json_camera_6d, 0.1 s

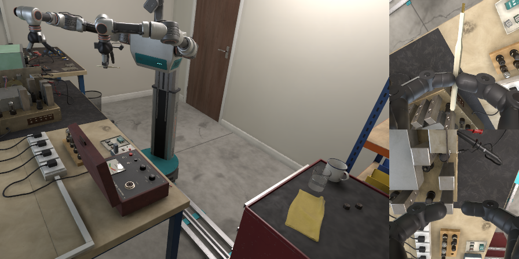R -925 -436 1522, -11 87 48, 65 -30 70, 15, tips 0 -17 129, 23 99 132, 0 15 131, -23 103 129. L -488 -347 1408, -13 80 59, 10 60 -79, 0, tips 0 11 129, 23 -82 143, 0 -6 130, -23 -85 142. Base. Camera 1682, 11 -87 -48
{"right": {"position": [-0.925, -0.436, 1.522], "rotation": [-0.750, -0.393, 0.532, 0.652, -0.304, 0.695], "gripper": 0.015, "thumb": [0.000, -0.017, 0.129], "index": [0.023, 0.099, 0.132], "middle": [0.000, 0.015, 0.131], "ring": [-0.023, 0.103, 0.129]}, "left": {"position": [-0.488, -0.347, 1.408], "rotation": [0.986, 0.043, 0.161, 0.104, 0.598, -0.795], "gripper": 0.000, "thumb": [0.000, 0.011, 0.129], "index": [0.023, -0.082, 0.143], "middle": [0.000, -0.006, 0.130], "ring": [-0.023, -0.085, 0.142]}, "base": [0.000, 0.000, 0.000]}

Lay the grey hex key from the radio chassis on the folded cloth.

{"right": {"position": [-0.957, -0.433, 1.543], "rotation": [-0.749, -0.397, 0.530, 0.652, -0.301, 0.696], "gripper": 0.015, "thumb": [0.000, -0.017, 0.129], "index": [0.023, 0.103, 0.128], "middle": [0.000, 0.016, 0.131], "ring": [-0.023, 0.103, 0.129]}, "left": {"position": [-0.488, -0.347, 1.408], "rotation": [0.986, 0.042, 0.161, 0.104, 0.598, -0.795], "gripper": 0.000, "thumb": [0.000, 0.009, 0.127], "index": [0.023, -0.083, 0.143], "middle": [0.000, -0.001, 0.128], "ring": [-0.023, -0.085, 0.142]}, "base": [0.000, 0.000, 0.000]}
